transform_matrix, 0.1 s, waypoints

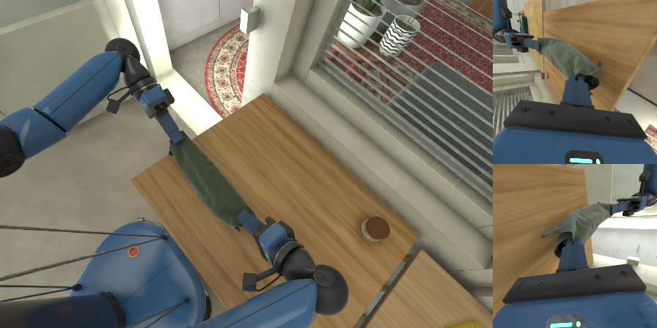R 418 -129 113, 0 84 -54, 0 54 84, 2. L 418 143 116, 0 -84 -54, 0 54 -84, 3. Base. Camera 293 -200 679, 35 27 -90, 76 -65 9
right matrix: -1.000 -0.003 -0.001 0.418 -0.002 0.537 0.843 -0.129 -0.002 0.843 -0.537 0.113; gripper: 0.002
left matrix: -1.000 0.005 0.001 0.418 0.001 0.542 -0.841 0.143 -0.005 -0.841 -0.542 0.116; gripper: 0.003
base: 0.000 0.000 0.000

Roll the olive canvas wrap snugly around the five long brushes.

right matrix: -1.000 -0.013 -0.003 0.434 -0.010 0.539 0.842 -0.129 -0.009 0.842 -0.540 0.119; gripper: 0.001
left matrix: -1.000 0.001 0.000 0.434 0.000 0.543 -0.840 0.142 -0.001 -0.840 -0.543 0.122; gripper: 0.006
base: -0.001 0.000 0.000
